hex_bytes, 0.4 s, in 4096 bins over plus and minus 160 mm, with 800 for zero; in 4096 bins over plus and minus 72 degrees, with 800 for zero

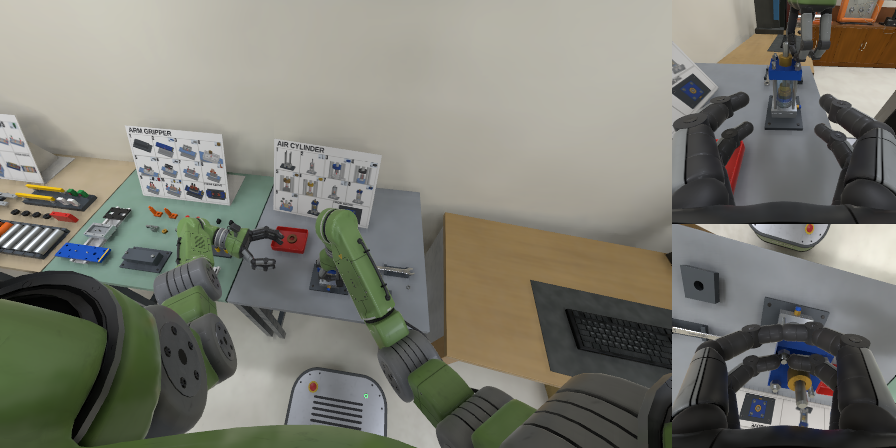R 3 695 314, 0 100 1, -99 0 -11, 0, tips 18 -5 129, 18 4 129, -18 11 131, -18 -12 131. L -193 683 386, 96 26 -14, -14 0 -99, 72, tips 18 44 147, 18 -44 147, -18 -43 147, -18 44 146. Base. Camera 843, 0 81 59, 100 0 0

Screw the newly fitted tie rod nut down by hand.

800800800800800800E1D7FB6F388B8009898E18009718E780068C8E78008008008008008006DF800800800800800800800800800800800800800800800
